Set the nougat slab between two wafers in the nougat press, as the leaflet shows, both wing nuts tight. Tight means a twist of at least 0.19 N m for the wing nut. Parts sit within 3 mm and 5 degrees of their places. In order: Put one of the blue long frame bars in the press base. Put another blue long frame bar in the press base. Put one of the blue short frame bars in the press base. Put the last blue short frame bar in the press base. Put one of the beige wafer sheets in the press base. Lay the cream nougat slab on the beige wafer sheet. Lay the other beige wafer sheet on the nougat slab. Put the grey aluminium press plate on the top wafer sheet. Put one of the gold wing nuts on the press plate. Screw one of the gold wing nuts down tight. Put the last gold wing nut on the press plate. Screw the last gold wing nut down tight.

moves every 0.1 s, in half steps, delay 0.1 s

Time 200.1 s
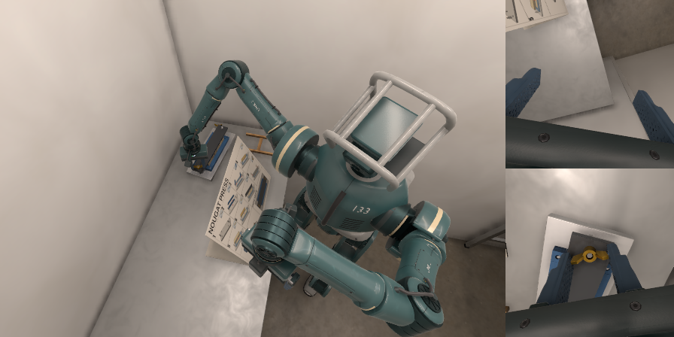C556 R438752419500600500401500515041e483638434 L509659288500600500574500433110e572637266

R500500503500618500500
R500500503500618500500
R500500503500618500500
R500500503501618499500
R499500501501618499500
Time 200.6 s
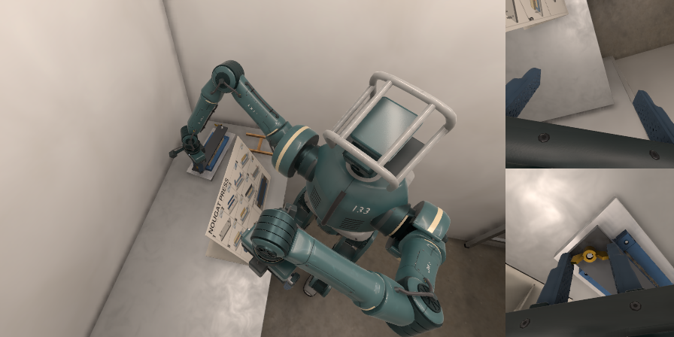C556 R438752419500600500464500593041e479634424 L509659288500600500574500433110e572637266

R499498501500618500500e481488446
R499500501501596501500
R499500501501560501500
R500500503501530501500
R500500503500512500500
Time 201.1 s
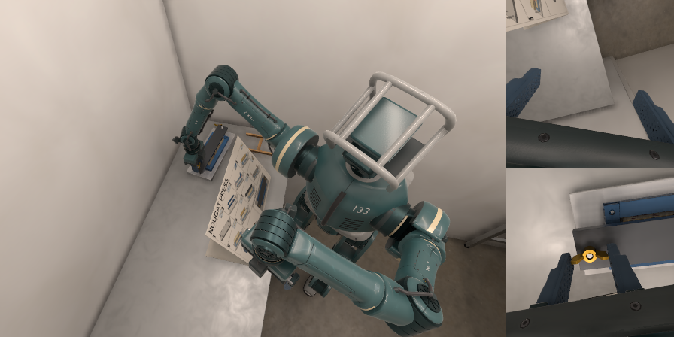C556 R438752419499600500533500594041e476632415 L509659288500600500574500433110e572637266

hold
hold
R499500501500498500514
R499500501501498499510
hold
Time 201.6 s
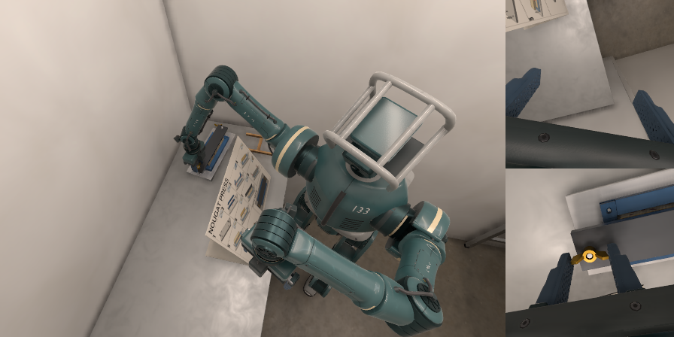C556 R438752419500600500534500594051e476632415 L509659288500600500574500433110e572637266

R500500500500500500500
R500500500500498500500
R501500501500488500500
R500500500500468500500
R500500500500432500500
